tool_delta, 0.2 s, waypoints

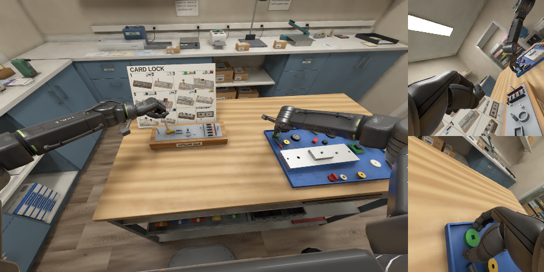R 361 521 484, 0 100 1, 64 0 77, 42, tips 12 11 104, 20 66 106, 6 67 106, -8 34 56, -18 33 50. L -153 372 452, 59 73 34, -67 68 -30, 0, tips 29 -54 85, 17 -35 54, 4 -34 54, -8 -32 49, -19 -32 46. Base. Head -5 48. Camera 543, 0 74 67, 100 0 0

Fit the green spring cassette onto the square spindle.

R501500502500500500501t500500500i500502499r500500499l501499500 L499500501t500499500i500500500m500500500r500500501l500501500 B500500500
